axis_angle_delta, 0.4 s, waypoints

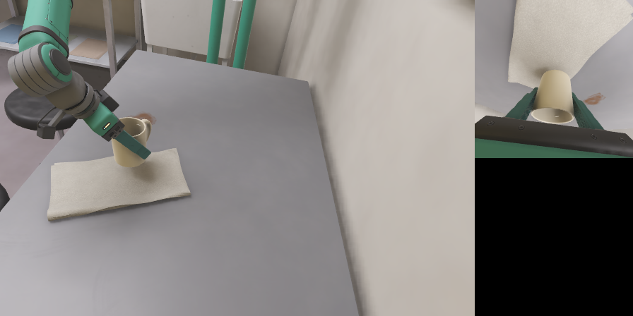R 548 -150 77, -42 40 -81, -68 -73 0, 78. Camera 1142 65 583, -77 5 -64, -7 98 16

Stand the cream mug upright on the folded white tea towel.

position: 4.8 -0.9 -2.9; rotation: -0.08 -0.04 -1.00 6.7; gripper: 6.8
